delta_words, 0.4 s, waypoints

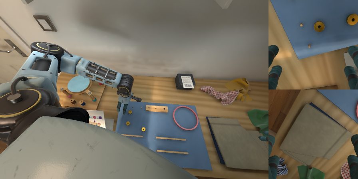R 541 426 5, 0 100 0, -52 0 85, 112, tips 19 -66 131, 19 66 131, -19 66 131, -19 -66 131. L -57 596 278, -8 100 3, -37 0 -93, 105, tips 18 61 131, 19 -61 131, -19 -61 131, -19 61 131. Base. Head 29 57. Camera 708, 0 84 54, 100 0 0

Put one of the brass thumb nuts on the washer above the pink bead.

R right 0 tipaway 0i500500500r500500500 L right 11 down 39 near 30 ccw 28 tipleft 1 open 6t500505500i500495500m500495500r500505500 B500500500 E500499
